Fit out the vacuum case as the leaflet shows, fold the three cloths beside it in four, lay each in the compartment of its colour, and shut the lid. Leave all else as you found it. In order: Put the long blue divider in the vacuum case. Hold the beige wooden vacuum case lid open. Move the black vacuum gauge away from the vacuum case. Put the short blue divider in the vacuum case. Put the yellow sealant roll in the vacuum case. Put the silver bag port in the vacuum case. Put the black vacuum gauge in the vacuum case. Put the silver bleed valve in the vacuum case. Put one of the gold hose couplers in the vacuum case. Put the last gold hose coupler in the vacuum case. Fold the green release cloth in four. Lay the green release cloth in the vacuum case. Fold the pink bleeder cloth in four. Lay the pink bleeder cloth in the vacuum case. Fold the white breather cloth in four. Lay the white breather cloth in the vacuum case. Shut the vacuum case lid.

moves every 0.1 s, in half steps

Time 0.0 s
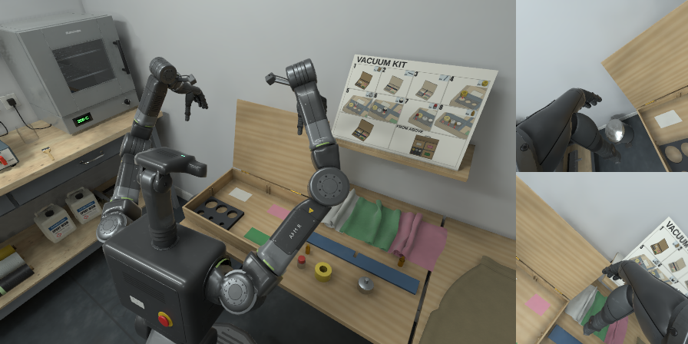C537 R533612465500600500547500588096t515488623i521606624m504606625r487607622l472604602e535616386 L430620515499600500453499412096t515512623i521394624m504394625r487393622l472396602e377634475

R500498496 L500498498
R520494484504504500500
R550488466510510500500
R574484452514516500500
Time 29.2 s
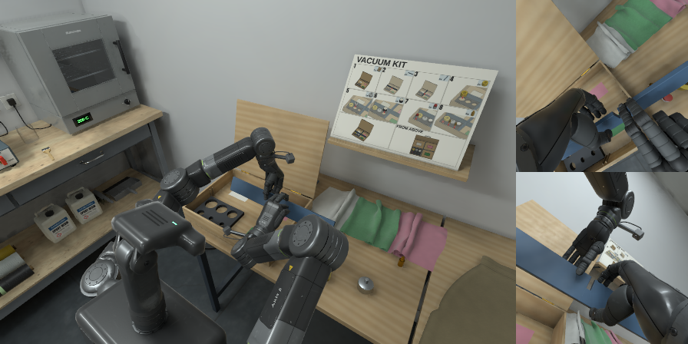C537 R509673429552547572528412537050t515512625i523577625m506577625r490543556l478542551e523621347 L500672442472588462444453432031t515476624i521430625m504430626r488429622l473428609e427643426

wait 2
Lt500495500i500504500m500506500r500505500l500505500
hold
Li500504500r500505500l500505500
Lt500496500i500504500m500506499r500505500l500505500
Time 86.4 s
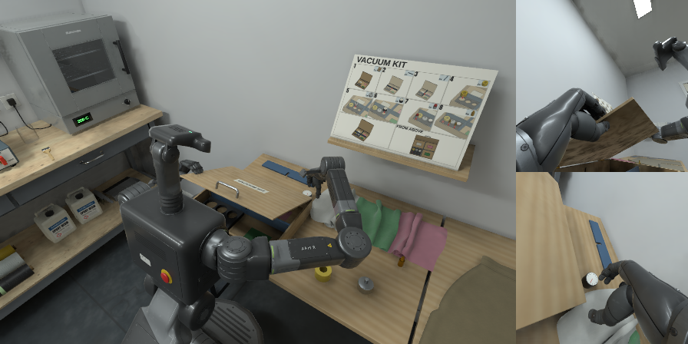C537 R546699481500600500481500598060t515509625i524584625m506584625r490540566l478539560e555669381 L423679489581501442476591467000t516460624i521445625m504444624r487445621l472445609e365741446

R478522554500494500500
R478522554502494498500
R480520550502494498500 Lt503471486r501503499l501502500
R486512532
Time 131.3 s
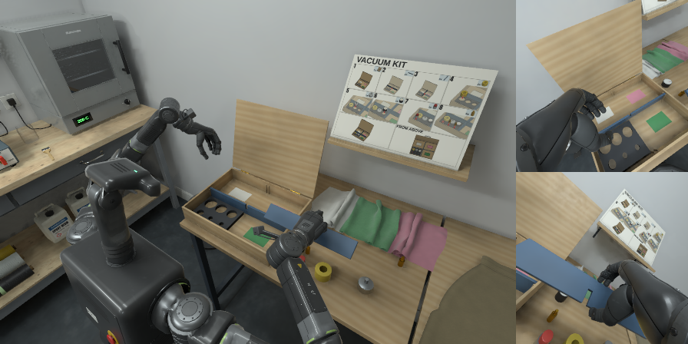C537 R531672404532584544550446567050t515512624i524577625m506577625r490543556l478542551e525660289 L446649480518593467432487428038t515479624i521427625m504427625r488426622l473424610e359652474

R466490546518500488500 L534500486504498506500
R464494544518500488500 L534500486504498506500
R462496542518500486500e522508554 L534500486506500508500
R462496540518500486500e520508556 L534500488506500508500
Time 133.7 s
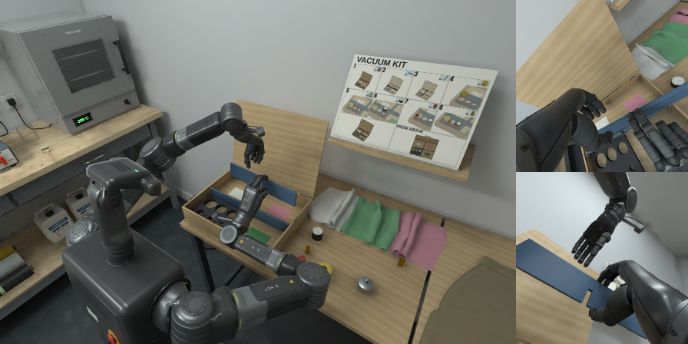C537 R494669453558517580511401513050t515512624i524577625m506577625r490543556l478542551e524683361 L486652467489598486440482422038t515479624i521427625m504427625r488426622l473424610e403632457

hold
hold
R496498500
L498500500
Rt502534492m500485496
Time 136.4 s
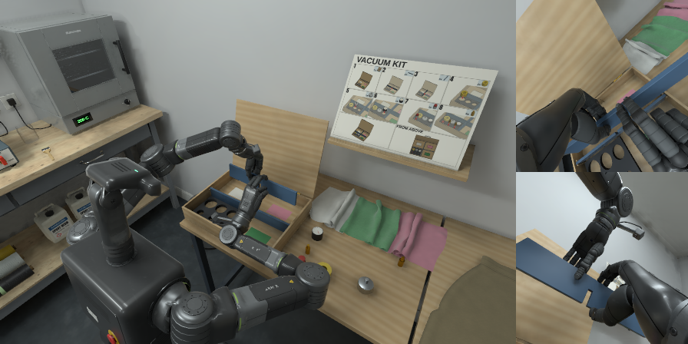C537 R493669453558517580511401513050t515512624i524577625m506577625r490543556l478542551e524683361 L484667466489598486433482427009t515466625i521443626m504441625r488439622l473438610e399642464

Lt500495500i500507499m500505500r500506500l500506500
Lt500500499i500502499m500505500r500506500l500506500
Lt500500499m500506500r500506500l500506500
Rt504534492i498483497 Lt500496499i499504499m500501500r500507500l500507500
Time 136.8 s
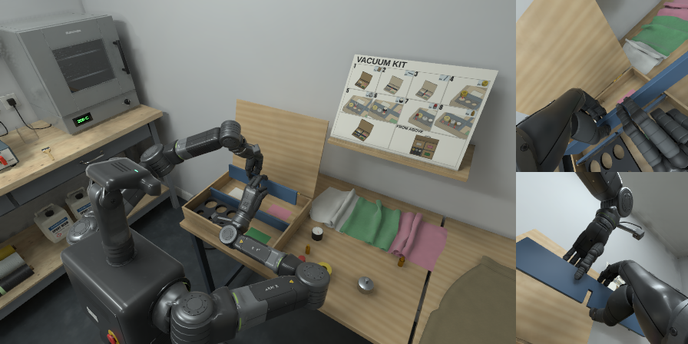C537 R493669453558517580511401513050t514512624i524577625m506577625r490543556l478542551e524683361 L484667466489598486433482427007t515467625i521445626m504446626r488447622l473445610e399642464

Lt501479493i499512496m500503497r500506500l500506500
Lt504464484i498519492m501506495
Lt506455475i498525488m501510494r501508496
Rt502518498i499492499m500492499 Lt506457476r501509495
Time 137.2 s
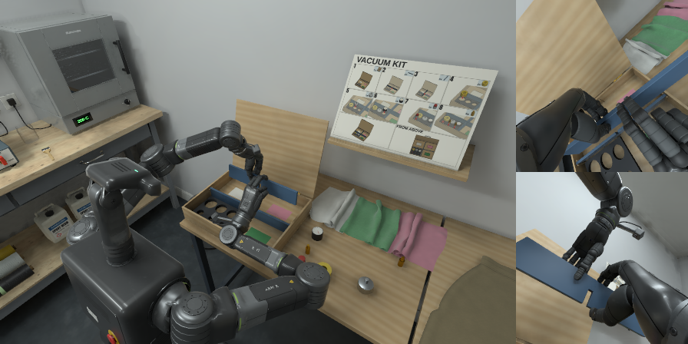C537 R493669453558517580511401513050t514512624i524577625m506577625r490543556l478542551e524683361 L484667466489598486433482427003t516464625i523446626m504447624r487449623l473449610e399642464

Rt501500500i501500500m500499500 Lt504457476m500509496l500502499
Rt500499500i500501500m500501500 L498498500t505458476i497525487l501502499
R496496498500500500500t499499500i500502500m500502500 Lm501508496l500501499
Rt499498500i500503500m500504500r500500501 Lt504459477i498528486
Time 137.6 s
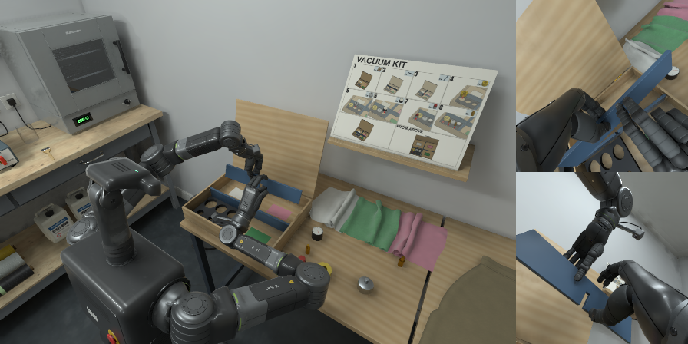C537 R493669453558517580511401513053t514511625i524578626m506579626r490543556l478542551e524683361 L484667466489598486433482428002t518463624i521444627m504447624r487452621l473451609e399643464

Rt500494500i500508500m500508500r500499502l500498504
Rt501491500i500512500m500513500r500498506l500499503
Ri499511500r500499504l501497504
Rm500506500r500497504l501499504
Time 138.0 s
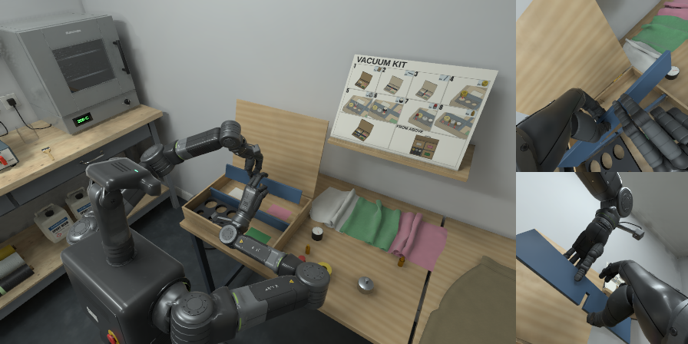C537 R493669453558517580511401513073t515503625i524590626m506591626r490541561l478539555e524683361 L484667466489598486433482427002t518462624i521444627m505447624r487452621l473451609e399642464

R498498500r500498504l501499504 Lt502460478i498529485r502505498l500501500
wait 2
Rr500501501l500500501
Rr500501501 Lt501460477l500499500
R494496494r500501501
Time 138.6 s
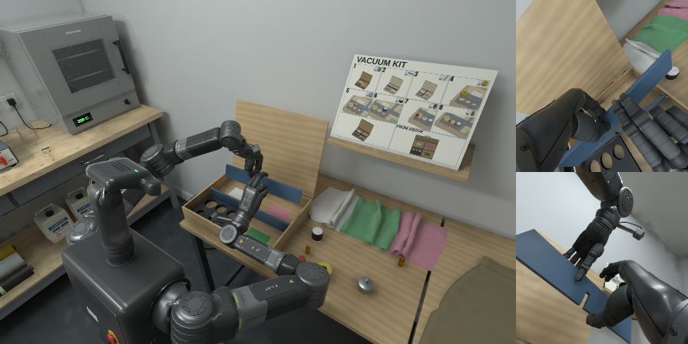C537 R493669453558517580511401513075t515501624i523591626m506592626r490540565l478539559e524683361 L484667466489598486433482427002t518463624i521444627m505447624r488452622l473452609e399642464

R488494484r500501501
R482494474
R478492468r500500501
R480492472 Lt500461478i498530485l500501500
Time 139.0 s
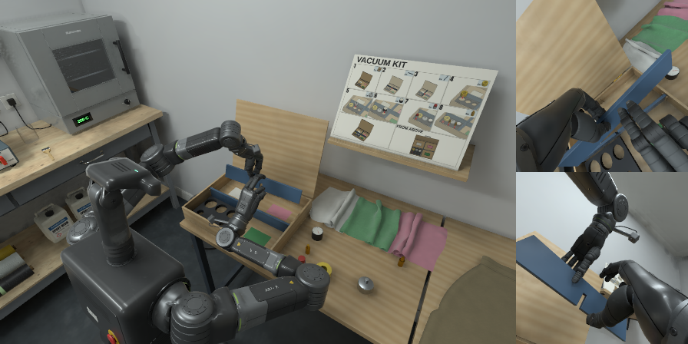C537 R490668449558517580511401513075t515501624i523591626m506592626r490540566l478539559e524684360 L484667466489598486433482427002t517463624i521444627m505447624r488452622l473451609e399642464

hold
R496496496
hold
hold
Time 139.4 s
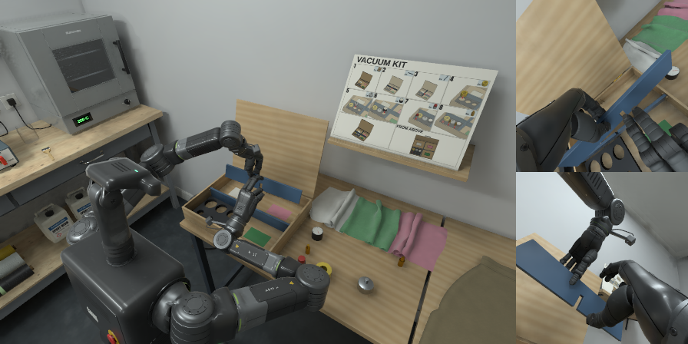C537 R489667447558517580511401513075t515501625i523591626m506592626r490540566l478539559e524685360 L484667466489598486433482427002t517463624i521444627m505447624r488452622l473452609e399642464

R520494482496498504500e518482472
R542492466490496506500e534472438
R556488458488494508500e538468416 Lt499461478i498530484m500507497l500499500
R556490458488494508500e534468408
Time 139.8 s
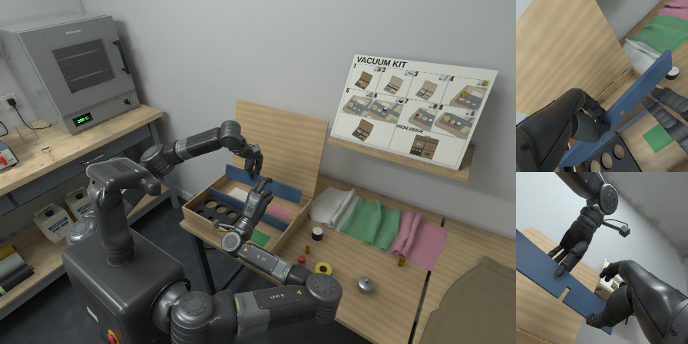C537 R498666441554525580515403520075t515501625i523591626m506592626r490540566l478539559e529680350 L484667466489598486433482427002t517463624i521444627m505447624r488452622l473451609e399643464

R554488458488494508500e528466406
R554490460488494508500e522464402 L496498502500502500500
R554490460488494508500 L488502510502512498500
R552490462486494508500 L482502520504522496500
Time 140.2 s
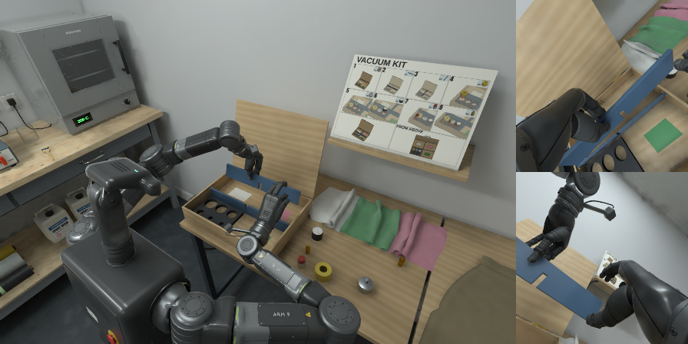C537 R510665432549535580519406529075t515501625i523592626m506592626r490540566l478539559e534673330 L484667467489599488429484431002t517463624i521444627m504447625r488451622l473451609e398643464

R546496470480492508500 L476504526504528496500
R540498482476490510500 L476504526504530496500
R540500486474490512500 L476506526506532496500
R540500488472490512500 L480506524506530496500
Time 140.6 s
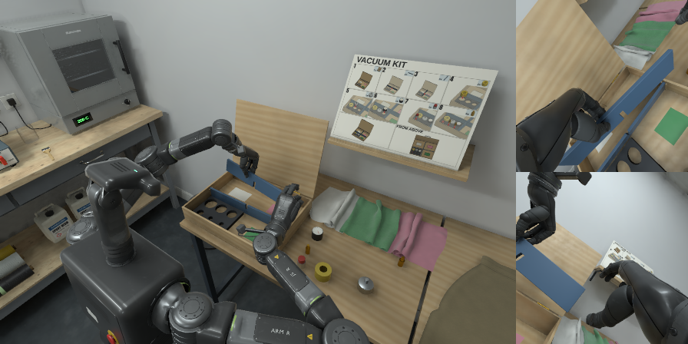C537 R519666428540552575524415546075t515501625i523592626m506592626r490540566l478539559e533666313 L479669473489599494416488448002t517463624i521444627m504447625r488451622l473451609e391647468

R540502488472490512500 L486508518502530496500t498461478r501506497l500501500e476514512
R538502488472490512500 L496510508500532496500e484514508
R540502488472490512500 L498514504500532496500
R540500488472490512500 L500512502500532496500
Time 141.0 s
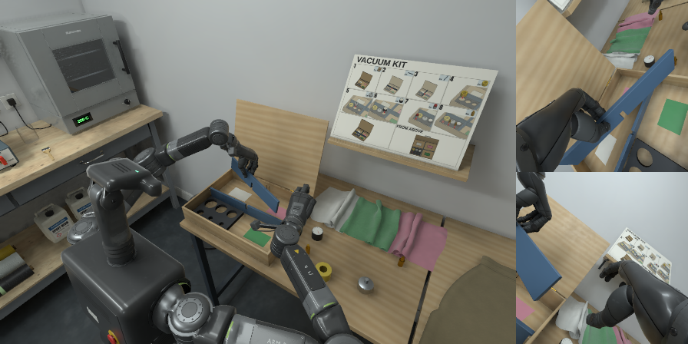C537 R527668426530570565527428564075t515501625i523592626m506592626r490540566l478539559e531661304 L479672475491600497406490468002t516463624i521444627m504447625r488451622l473452609e387650470

R540502488472490514500 L498514504498532498500
R538502488472490514500 L498512504498530496500
R540502488472490512500e498476496 L498514504498530496500
R538504488472490512500 L498514504500532496500
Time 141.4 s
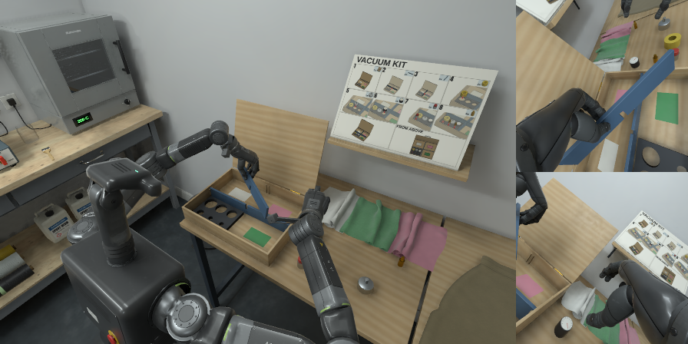C537 R536669423519583552528445579075t515501625i523592626m506592626r490540566l478539559e530657301 L479675476492600498401492490002t516463624i521444627m504447625r488451622l473452609e387654471

R528506486474488508500 L500512504500532496500
R518514484474484506500 L500514502500532498500t497461478m500506497r501507496l500499500
R512514484476482502500 L500514502500530498500
R510514484476482502500 L500514502498530496500
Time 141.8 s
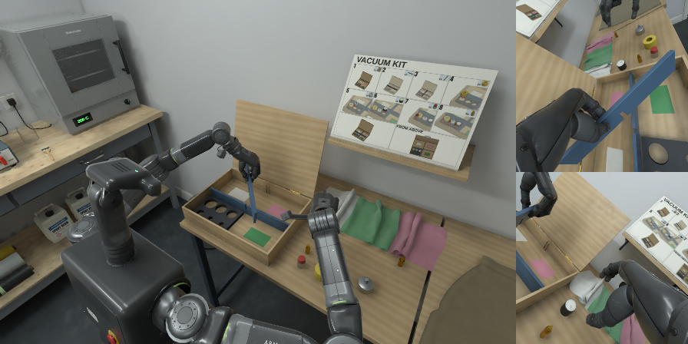C537 R540672419510592537520461590075t515501625i523592626m506592626r490540566l478539559e530655302 L480679476494600500401494513002t516463624i521444627m504447625r487451622l473451609e388658471

R510514482476482502500 L500514504498532496500
R512512482476482502500 L498514504500532498500r502508496l500501500
R514512482476484502500 L498512504500532498500
R512514482476484502500 L498512504500530496500
